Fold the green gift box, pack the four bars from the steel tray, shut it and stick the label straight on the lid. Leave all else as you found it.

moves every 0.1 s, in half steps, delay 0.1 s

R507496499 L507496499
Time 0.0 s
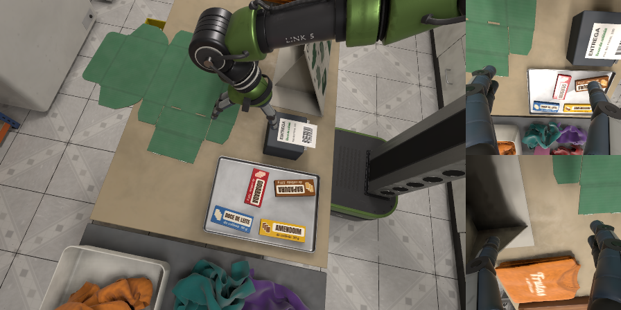C569 R545635438500600500403500524126t500425646i512574647m488574647e608550425 L515631325501600500597499476126t500575645i512426647m488426647e571529316

B500503500
B501510500
B503519500
B505528500
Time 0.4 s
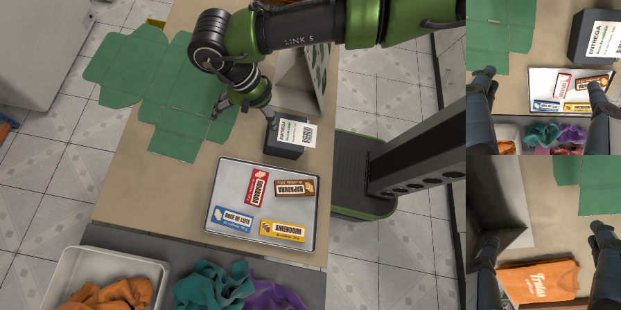C569 R544635437500600500403500524126t500425646i512574647m488574647e607549423 L514631323500600499597499476126t500575645i512426647m488426647e570531314

B506537500
B507545500
B508552500
B509556500
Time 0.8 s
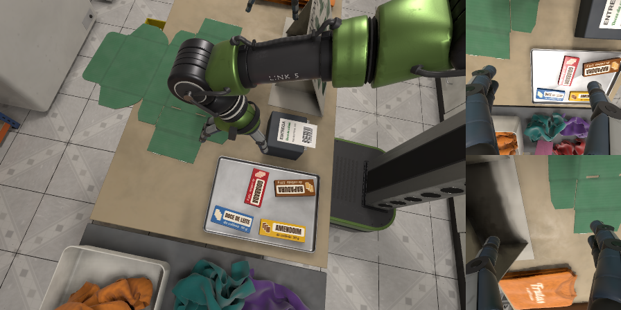C569 R537635420501600500403500524126t500425646i512574647m488574647e601549408 L507631306501600499597499476126t500575645i512426647m488426647e564531299

B509560500
B509562500
B510563500
B510562500
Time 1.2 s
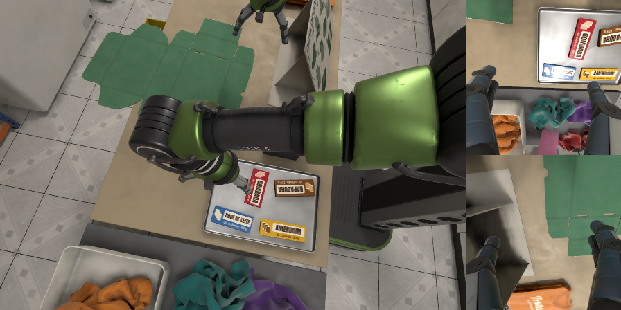C569 R527635395501600500403500524126t500425646i512574647m488574647e591549384 L497631281501600500597499476126t500575645i512426647m488426647e554531275

B509559500
B508555500
B508551501
B507545500
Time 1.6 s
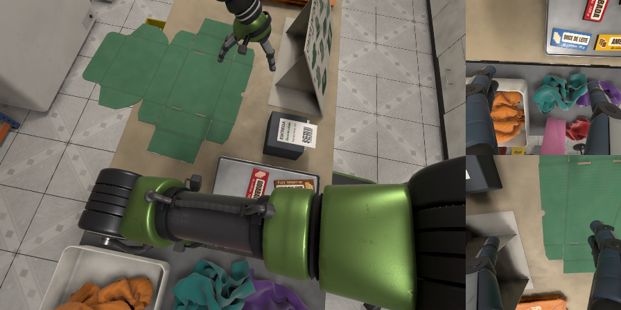C569 R516635370501600501403500524126t500425646i512574647m488574647e581549360 L486631256501600500597499476126t500575645i512426647m488426647e544531251

B505537500
B504528500
B503519500
B502509500
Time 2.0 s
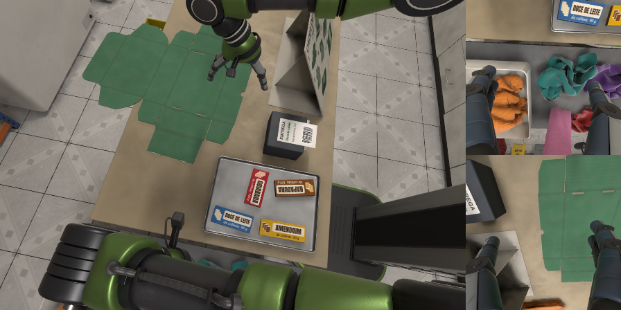C569 R511635356501600501403500524126t500425646i512574647m488574647e574549344 L481631242501600500597499476126t500575645i512426647m488426647e538530235

hold
hold
hold
hold
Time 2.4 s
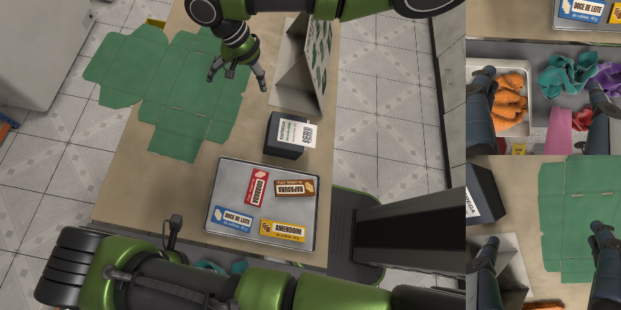C569 R510635356501600500403500524126t500425646i512574647m488574647e573549342 L480631242501600499597499476126t500575645i512426647m488426647e537530233

hold
hold
hold
hold
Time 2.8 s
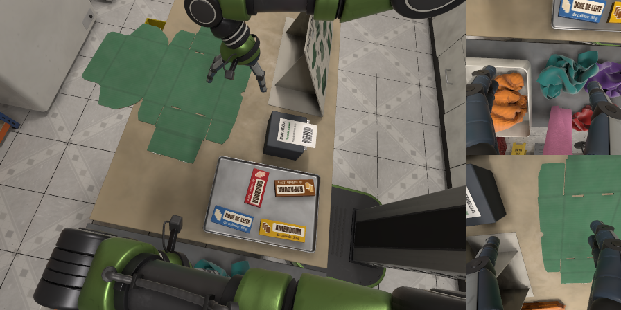C569 R510635355501600500403500524126t500425646i512574647m488574647e573549342 L480631241501600500597499476126t500575645i512426647m488426647e537531233

hold
R501490507500486503500t500505500i500495500m500495500
R494484511498474504500
R486480512497464505500t500504500i500496500m500496500
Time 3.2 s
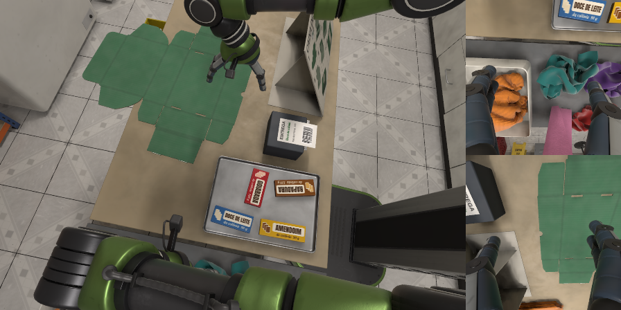C569 R510635356500600500402500519125t500428646i512570647m488570647e573549342 L480631242501600500597499476126t500575645i512426647m488426647e537531233

R485478513497464505500t500504500i500496500m500496500
R486478512498462507500t500504500i500496500m500496500
R488476513498462507500t500504500i500496500m500496500
R489480515498462507500t500504500i500496500m500496500
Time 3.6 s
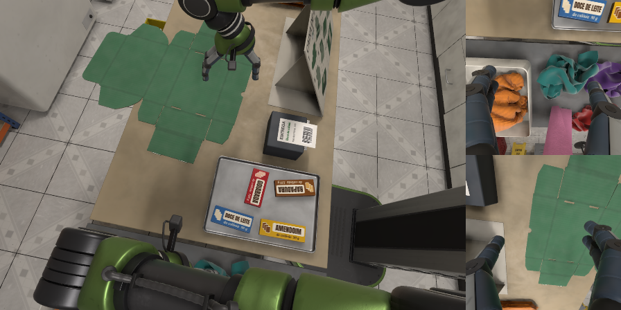C569 R506632359496600498400496496114t500433646i512565647m488565647e570545342 L480631242501600500597499476126t500575645i512426647m488426647e537531233

R486478517498464507500t500504500i500496500m500496500
R485480516498464507500t500504499i500497499m500497499
R485478516498462507500t500504499i500497499m500497499
R485478516498462507500t500504500i500496500m500496500
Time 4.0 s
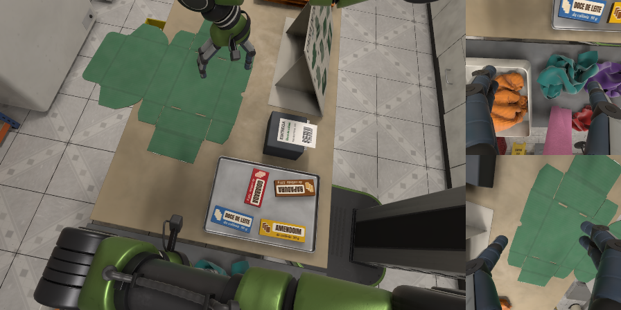C569 R502629362493600495404492474104t500439646i512560647m488560647e570544342 L480631242501600500597499476126t500575645i512426647m488426647e537530233

R485478516498462507500t500506500i500495500m500495500
R486478515498464507500t500506500i500495500m500495500
R489478515500464506500t500505500i500495500m500495500
R489478515498462507500t500505500i500495500m500495500
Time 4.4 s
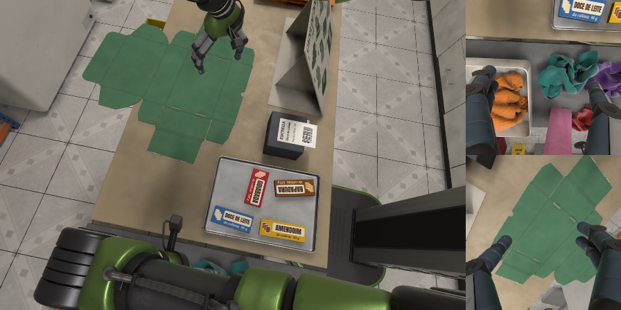C569 R498625365491599491413488452093t500445645i512555646m488555646e569543343 L480631242501600500597499476126t500575645i512426647m488426647e537531233

R486478515498462507500t500506500i500495500m500495500
R485480513498462507500t500505500i500495500m500495500
R485478513498464507500t500505500i500495500m500495500
R485478516498464507500t500505500i500495500m500495500
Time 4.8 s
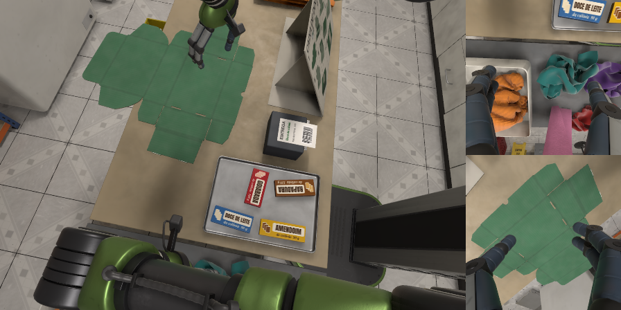C569 R494622367490599487428484433081t500451645i512549646m488549646e570544343 L480631242501600500597499476126t500575645i512426647m488426647e537530233

R485478516498462507500t500505500i500495500m500495500
R485480516498462507500t500505500i500495500m500495500
R485480516500462506500t500505500i500495500m500495500
R486482512501464504500t500505500i500495500m500495500
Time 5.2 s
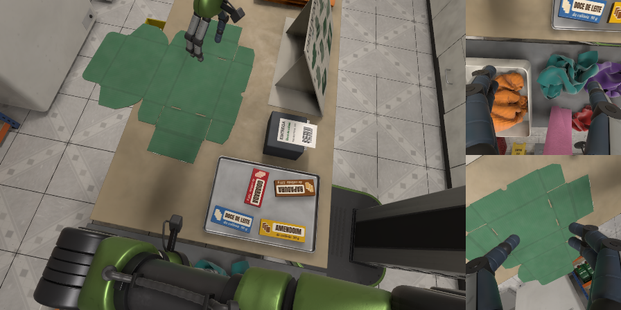C569 R490619370489598483446480418069t500457645i512543646m488543646e570544344 L480631242501600500597499476126t500575645i512426647m488426647e537531233

R490484506504464502500t500505500i500495500m500495500
R491488505506462500500t500505500i500495500m500495500
R491488502507462502500t500505500i500495500m500495500
R491488502507462502500t500505500i500495500m500495500
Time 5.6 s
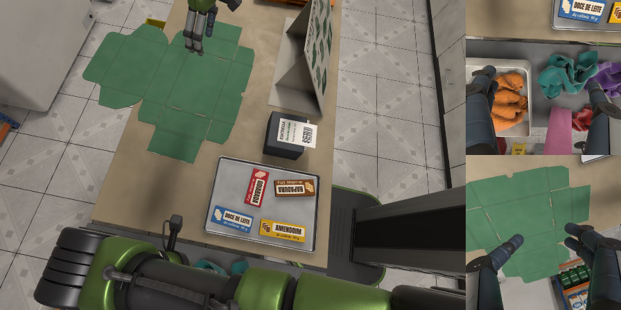C569 R487617372493598483467482407057t500463645i512538646m488538646e569542344 L480631242501600500597499476126t500575645i512426647m488426647e537531233

R493488504507464502500t500505500i500495500m500495500
R493488504507462502500t500505500i500495500m500495500
R494488505507462502500t500505500i500495500m500495500
R494488505507462502500t500505500i500495500m500495500
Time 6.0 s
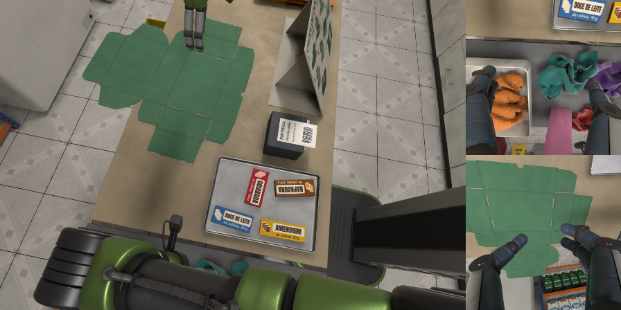C569 R485615373496599486490485402046t500469645i512532647m488532647e569543344 L480631242501600500597499476126t500575645i512426647m488426647e537530233

R492486507507464502500t500505500i500495500m500495500
R492486507507464502500t500505500i500495500m500495500
R492486507507462502500t500505500i500495500m500495500
R491486505507462502500t500505500i500495500m500495500
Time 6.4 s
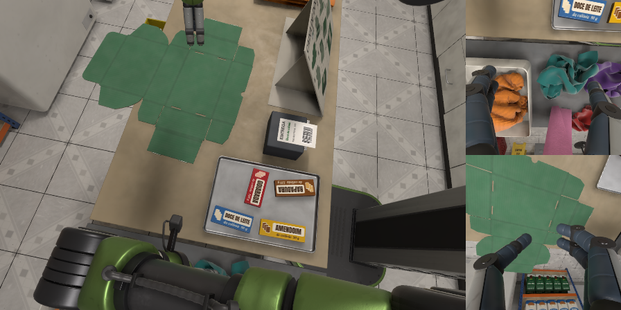C569 R483613374498599489513490401034t500475645i512526647m488526647e571545343 L480631242501600500597499476126t500575645i512426647m488426647e537530233

R493486504507462502500t500505500i500495500m500495500
R493488504504464502500t500505500i500495500m500495500
R493490504504464502500t500505500i500495500m500495500
R491488505507462502500t500505500i500495500m500495500
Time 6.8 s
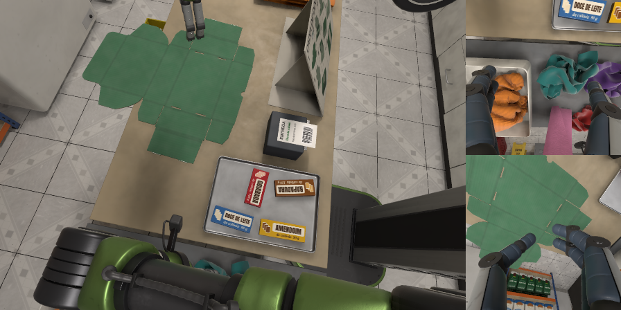C569 R481611375499600492536493407022t500481645i512520647m488520647e572548343 L480631242501600500597499476126t500575645i512426647m488426647e537531233

R491488505507462502500t500505500i500495500m500495500
R491488505507462502500t500505500i500495500m500495500
R491486505507464502500t500505500i500495500m500495500
R491486505507462502500t500505500i500495500m500495500
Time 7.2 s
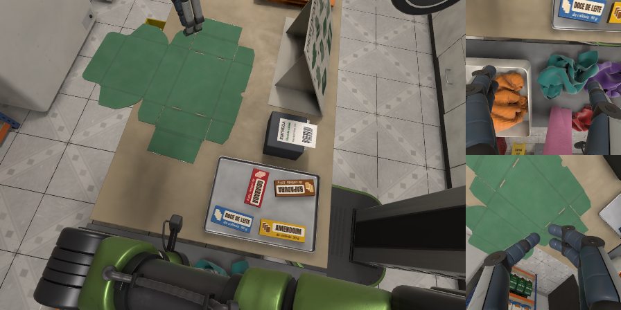C569 R478609376500600497557497418010t500487645i512514647m488514647e573549343 L480631242501600500597499476126t500575645i512426647m488426647e537531233

R491486505507464502500t500505500i500495500m500495500
R495490504504476502500t500505500i500495500m500495500
Rt500504500i500495500m500495500
Ri500495500m500495500
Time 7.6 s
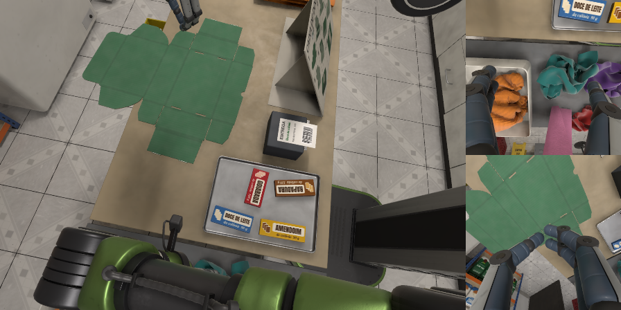C569 R477608377500600500571500430000t500493646i512509647m488509647e574550343 L480631242501600500597499476126t500575645i512426647m488426647e537531233

R504498499t500504499i500497499m500497499
Rt500513493i500490495m500490495
Rt500521487i500484491m500484491
Rt500527481i500478487m500478487
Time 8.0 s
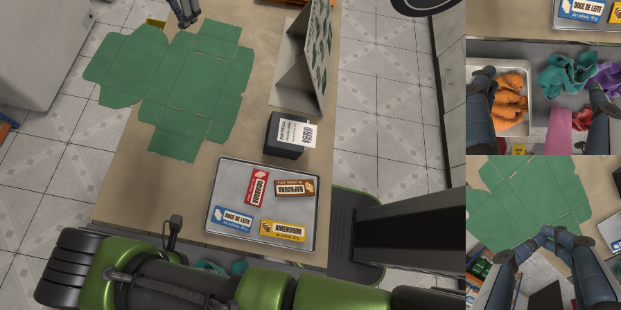C569 R477608377499600500572501430000t500498644i512504646m488504646e574550343 L480631242501600500597499476126t500575645i512426647m488426647e537531233

R506496498t500524483i500479488m500479488
R507496496i500480489m500480489
R507496496t500520486i500482490m500482490
hold
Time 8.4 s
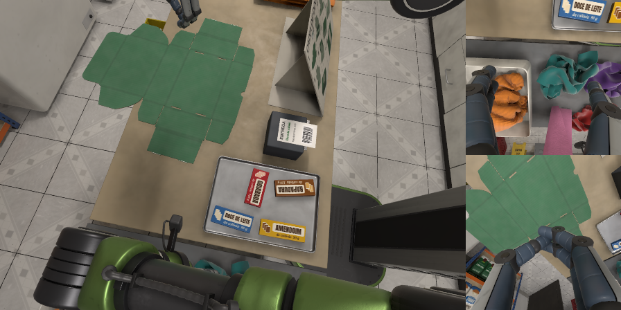C569 R477607377499600500572500430000t500503641i512501644m488501644e574551343 L480631242501600500597499476126t500575645i512426647m488426647e537531233

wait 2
Lt500498501i500501501m500501501
Lt500476508i500508504m500508504
Lt500443510i500530509m500530509
Lt500416499i500551509m500551509
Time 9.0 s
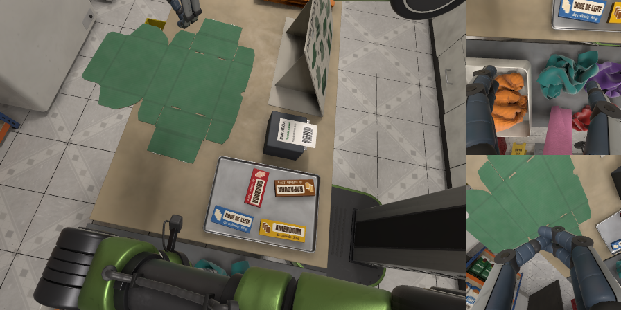C569 R477607377499600500572501430000t500503641i512501644m488501644e575551343 L480631242501600500597499476125t500569648i512428648m488428648e537531233

Lt500412479i500550505m500550505
hold
Lt500471483i500515500m500515500
Lt500487491i500510499m500510499
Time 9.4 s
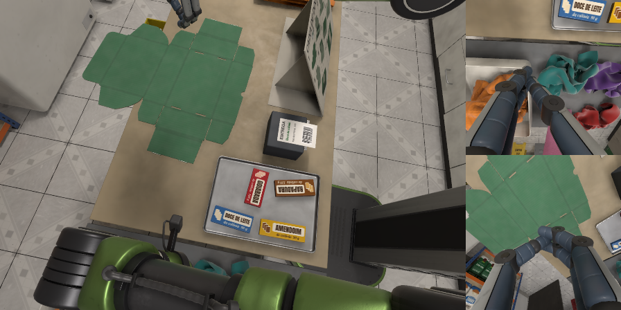C569 R477607377499600500572501430000t500503641i512501644m488501644e575551343 L480631242501600500597499476000t500478643i512475657m488475657e537531233

Lt500491493i500518494m500518494
Lt500503499i500521480m500521480
Lt500516502i500515461m500515461
Lt500519503i500508456m500508455
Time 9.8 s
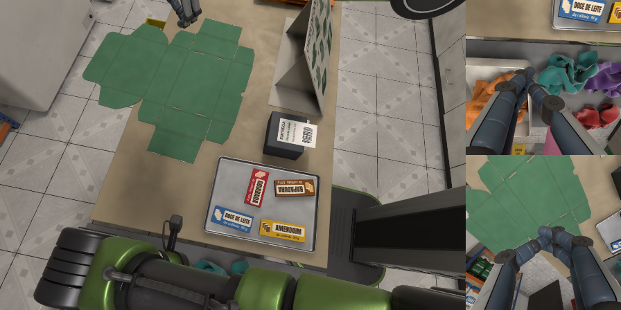C569 R477607377499600500572501430000t500503641i512501644m488501644e575551343 L480631242501600500597499476000t500479643i512482653m488482653e537531233

Li500502470m500502470
Lt500520509i500500483m500500483
Lt500522513i500502489m500502489
Lt500522514i500502490m500502490
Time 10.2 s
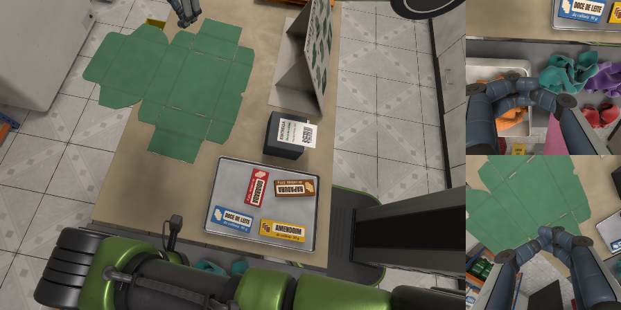C569 R477607377499600500572501430000t500503641i512501644m488501644e575551343 L480631242501600500597499476000t500474629i512486622m488486622e537530233

hold
L507496508
L502496527501502504500
L497496555502506509500
L494492585505508515500
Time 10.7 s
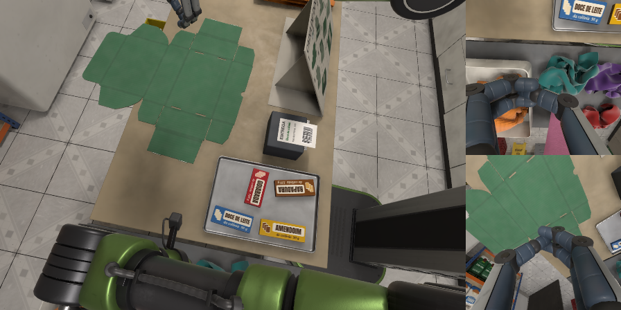C569 R477607377499600500572501430000t500503641i512501644m488501644e575551343 L480631243500600500597500476000t500474628i512486620m488486620e538534233

L496488615507510518500e529530552
L500484640510512521500e538540560
L512480661511516522500
L525474679515518524500
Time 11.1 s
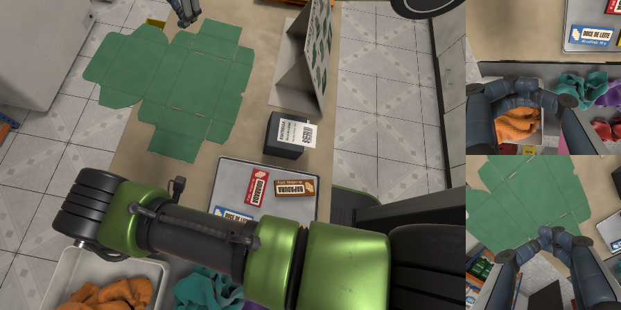C569 R477607377499600500572501430000t500503641i512501644m488501644e575551343 L477630263490599504595510470000t500474628i512486620m488486620e543539242

L543468690518520524500
L561462693521520524500
L577456690522520523500
L592452680524520522500
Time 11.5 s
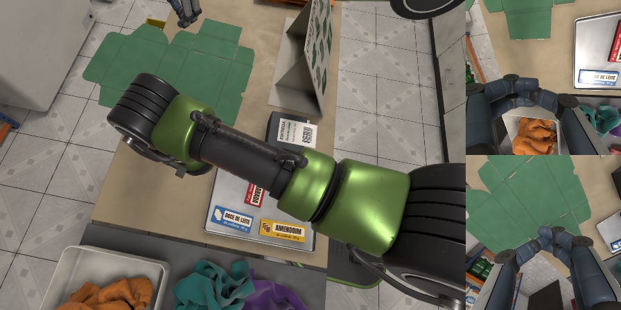C569 R477607377499600500572500430000t500503641i512501644m488501644e575551343 L483625297477596515588527461000t500474628i512486620m488486620e555551254

L603450662524520519500
L609452641524520516500
L608454618523520512500
L597458594519516510500
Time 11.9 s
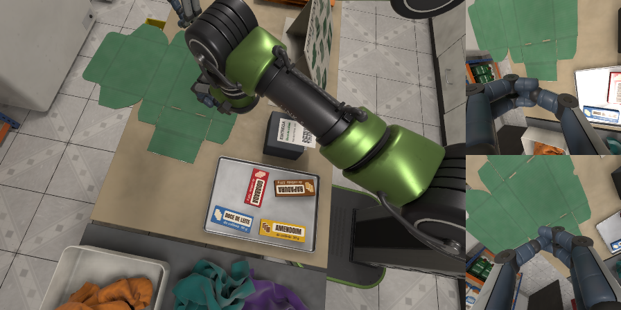C569 R477607377499600500572500430000t500503641i512501644m488501644e575551343 L500617328469590531579543456000t500474628i512486620m488486620e570560262

L583464571515514505500
L562474547511510504500
L539482527
L519492510
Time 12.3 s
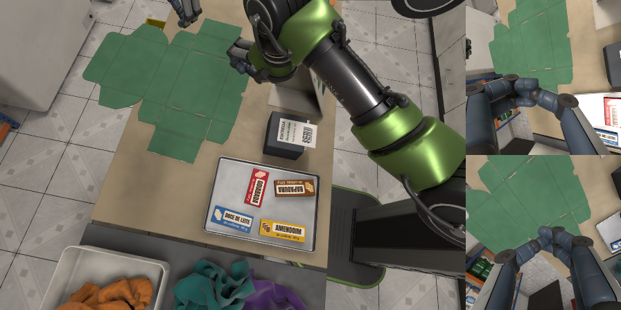C569 R477607377499600500572500430000t500503641i512501644m488501644e574551343 L515610343468585543572551454000t500474628i512486620m488486620e579565265

L507496502503500500500
hold
hold
hold
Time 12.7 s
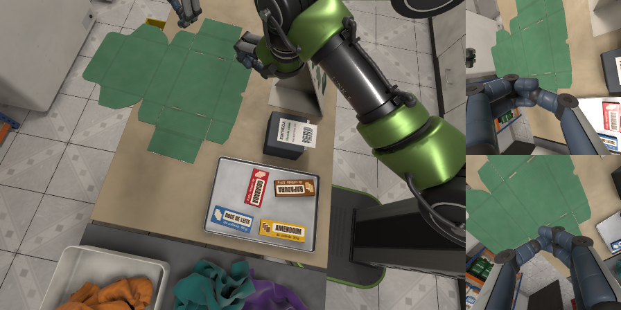C569 R477607377499600500572500430000t500503641i512501644m488501644e574551343 L517609345468584544572552454000t500474628i512486620m488486620e580566265

hold
L502496496
L503496495
L503496495
hold
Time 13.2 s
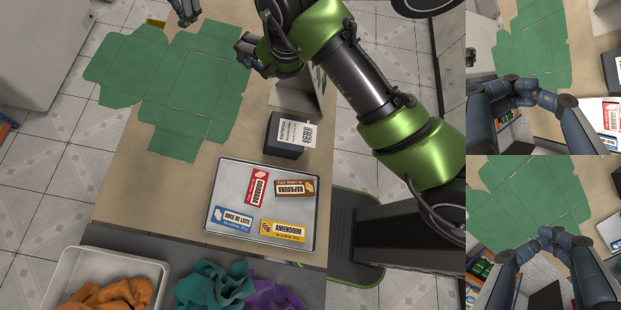C569 R477607377499600500572500430000t500503641i512501644m488501644e574551343 L517609345468584544572552454000t500474628i512486620m488486620e580566264

hold
L502498496
hold
Rt500503498i500505502m500505502
Rt500482504i500507503m500507503
Rt500476507
Rt500473507
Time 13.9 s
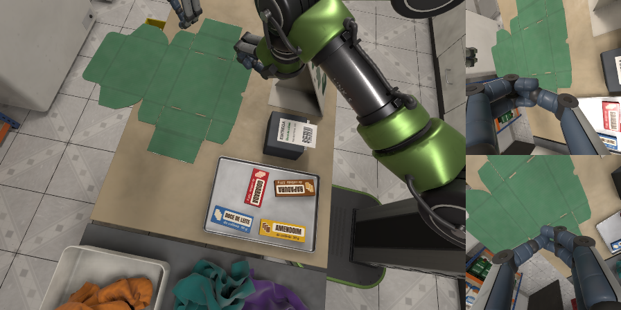C569 R477607377499600500572500430000t500496643i512505646m488505646e574551343 L517609344468584544572552454000t500474628i512486620m488486620e580567264

Rt500473504
Rt500475501
Rt500477499
Rt500478497
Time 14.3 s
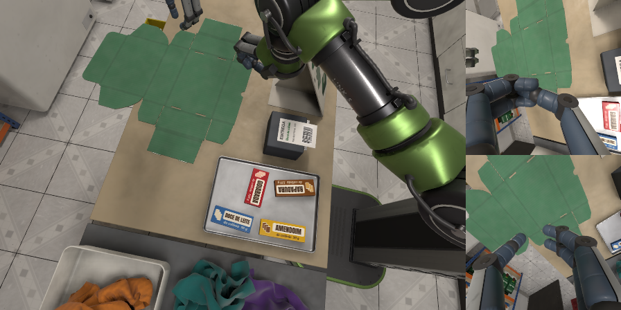C569 R477607377499600500572500430029t500462649i512508647m488508647e574551343 L517609344468584544572552454000t500474628i512486620m488486620e580567264

Rt500485497
hold
hold
hold
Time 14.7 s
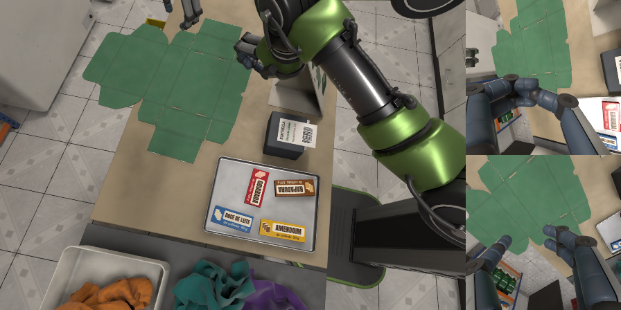C569 R477607377499600500572500430047t500444646i512508647m488508647e574551343 L517609344468584544572552454000t500474628i512486620m488486620e580567264

hold
hold
R502496496
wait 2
Lt500518510
R503498497 Lt500517509
Lt500518511
Lt500521514
Lt500521515
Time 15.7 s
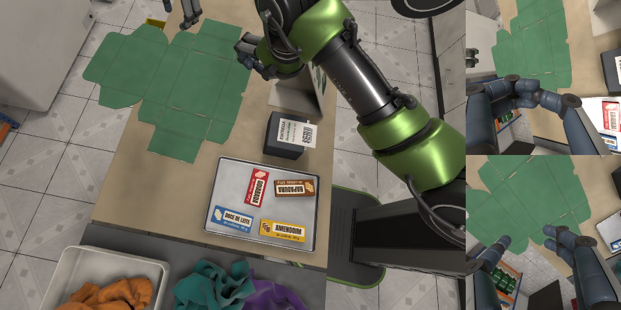C569 R477607377499600500572500430047t500443646i512508647m488508647e574551343 L517609344468584544572552454000t500477625i512488618m488488618e580567264

Lt500522515
Lt500522516
Lt500523516
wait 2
Lt500523517i500508503m500508503
Li500510497m500510497
Lt500523516i500510494m500510494
Lt500523514i500512489m500512489
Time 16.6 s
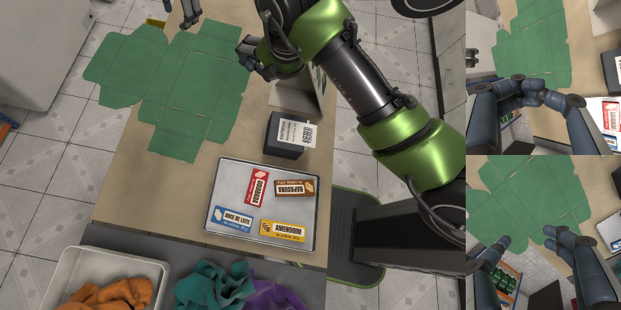C569 R477607377499600500572500430047t500443646i512508647m488508647e574551343 L517609344468584544572552454000t500483629i512495621m488495621e580567264

Lt500524513i500512488m500512488
Lt500524514i500512488m500512488
Lt500525514i500512488m500512488
Lt500526514i500512487m500512487
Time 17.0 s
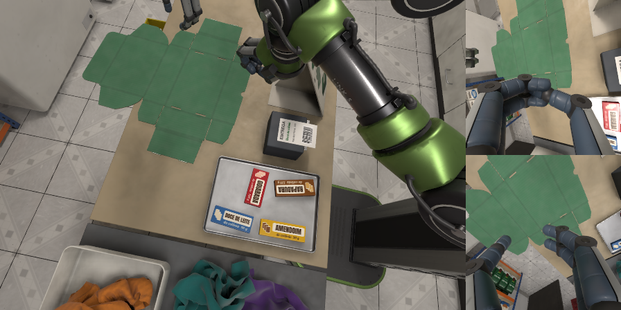C569 R477607377499600500572500430047t500443646i512508647m488508647e574551343 L517609344468584544572552454000t500489630i512501622m488501622e580567264

Lt500526514i500512487m500512487
Lt500527513i500512487m500512487
Lt500527513i500512487m500512487
Lt500528513i500512486m500512486
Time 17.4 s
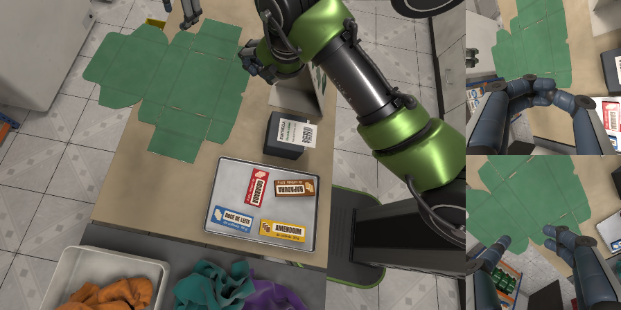C569 R477607377499600500572500430047t500443646i512508647m488508647e574551343 L517609344468584544572552454000t500494632i512506623m488506623e580567264

Lt500529513i500512486m500512486
Lt500524511i500510490m500510490
Lt500530513i500503499m500503499
Lt500542517i500475520m500475520
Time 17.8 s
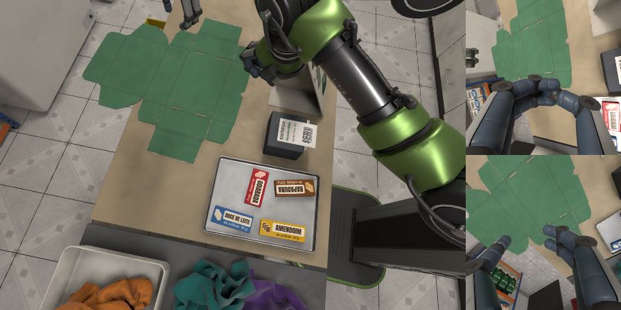C569 R477607377499600500572500430047t500443646i512508647m488508647e574551343 L517609344468584544572552454000t500500634i512511624m488511624e580567264

Lt500557516i500441527m500441527
Lt500569511i500423522m500423522
Lt500569508
Lt500574505
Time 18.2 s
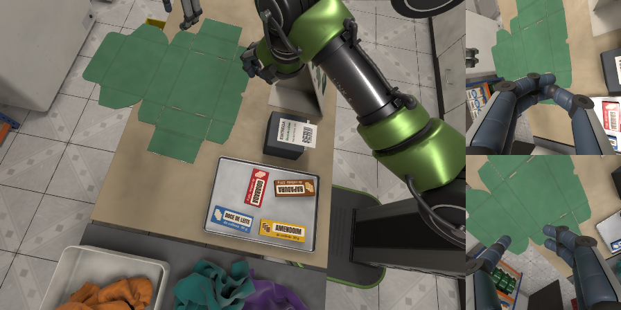C569 R477607377499600500572500430047t500443646i512508647m488508647e574551343 L517609344468584544572552454000t500498642i512505639m488505639e580567264

Lt500530493i500465493m500465493
Li500483495m500483495
Lt500500498i500499498m500499498
Lt500493501i500517504m500517504
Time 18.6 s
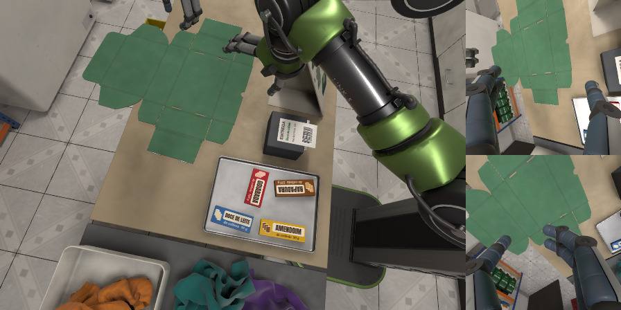C569 R477607377499600500572500430047t500443646i512508647m488508647e574551343 L517609344468584544572552454126t500573646i512429648m488429648e580567264

Lt500473506i500524505m500524505
Lt500470504i500524503m500524503
Lt500475502i500524501m500524501
Lt500483498i500523499m500523499
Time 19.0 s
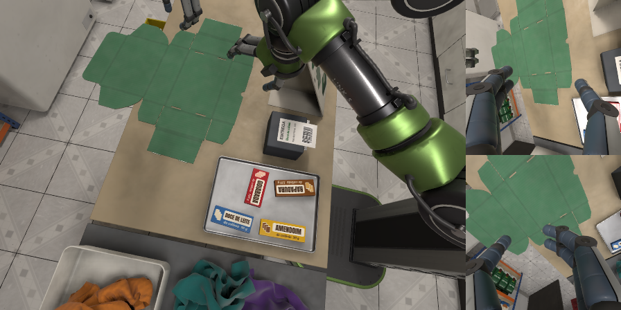C569 R477607377499600500572500430047t500443646i512508647m488508647e574551343 L517609344468584544572552454083t500551651i512451652m488451652e580567264

Lt500486496i500523497m500523497
Lt500487496i500523496m500523496
Lt500491497i500522494m500522494
Lt500495498i500521492m500521492
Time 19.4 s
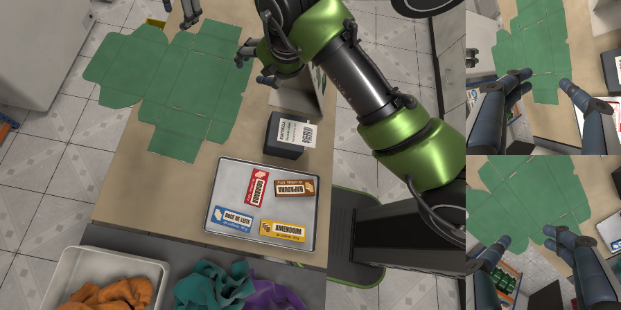C569 R477607377499600500572500430047t500443646i512508647m488508647e574551343 L517609344468584544572552454034t500530647i512479650m488479650e580567264

Lt500498499i500520491m500520491
Li500518490m500518490
Li500513491m500513491
Li500509492m500509492
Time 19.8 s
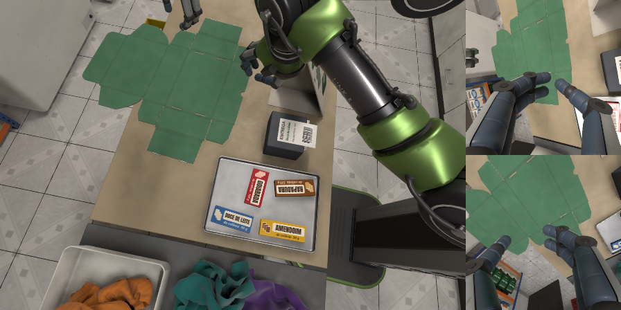C569 R477607377499600500572500430047t500443646i512508647m488508647e574551343 L517609344468584544572552454004t500525646i512504640m488504640e580567264

Li500505493m500505493
R503502497 L503504497i500504493m500504493
R503512497e494506502 L503512497i500503494m500503494e496510501
R503524497e494518502 L503524497i500503493m500503493e496524501
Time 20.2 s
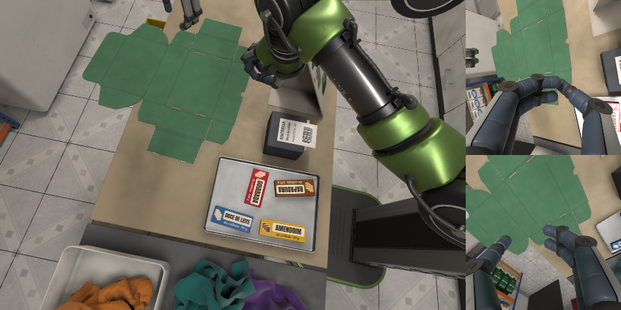C569 R477608377499600500572500430047t500443646i512508647m488508647e574551343 L517609344468584544572552454000t500525646i512514630m488514630e580567264

R503536497e494532502 L500536497i500503493m500503493e494536502
R503546497e494538502 L500546497i500502493m500502493e496542501
R503556497e494540502 L500558497i500502493m500502493e496546501
R503556497e494540502 L503558497i500501495m500501495e497546500
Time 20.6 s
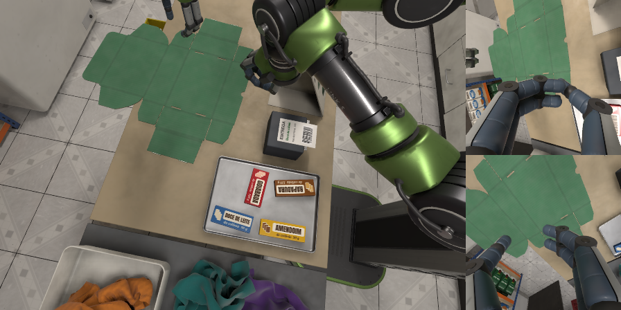C569 R477614377499600500572500430047t500443646i512508647m488508647e574557343 L517616344468584544572552454000t500525646i512517621m488517621e580573264

R503550497e494540502 L503552497i500501497e496546501
R503546497e494540502 L503548497e497546503
R505542496e494542502 L503544497m500500499e496546501
R503544497e494540502 L502546496e496544501
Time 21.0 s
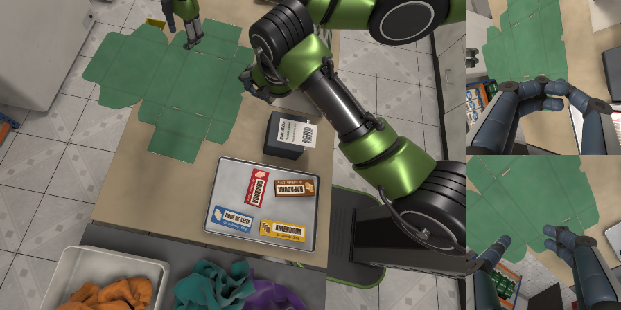C569 R477624377499600500572500430047t500443646i512508647m488508647e574565343 L517626344468584544572552454000t500525646i512518616m488518616e581582264

R502544496e494540502 L502544496e496544501
R503546497e494540502 L500548497e496544501
R503544497e494540502 L502546499e497544503
R503544497e494540502 L502544499e497544503
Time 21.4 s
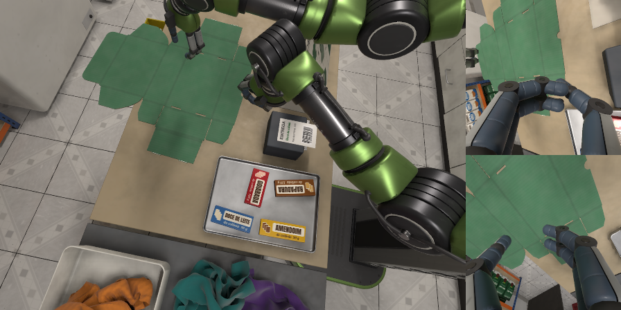C569 R477633377499600500572500430047t500443646i512508647m488508647e574574343 L517635344468584544572552454000t500525646i512519616m488518615e581590264

R503546497e494540502 L503544497e497546503
R503544497e494540502 L503544497e496546501
R503544497e494540502 L503546497e496546501
R503544497e494540502 L500546497e496544501
